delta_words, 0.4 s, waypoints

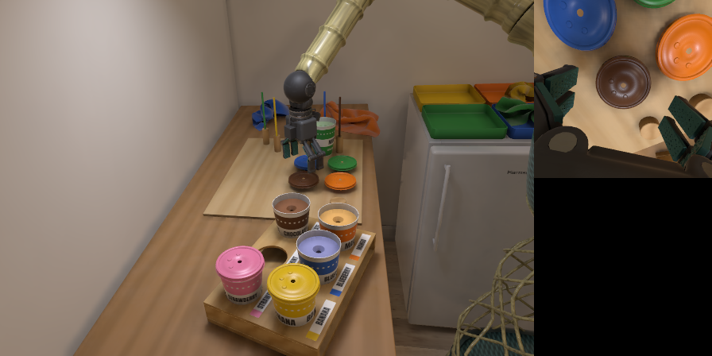R 63 554 1050, 0 100 0, 53 0 -85, 111. Camera 1438, -4 49 87, 100 8 0

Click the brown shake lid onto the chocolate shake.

R down 4 tipaway 0
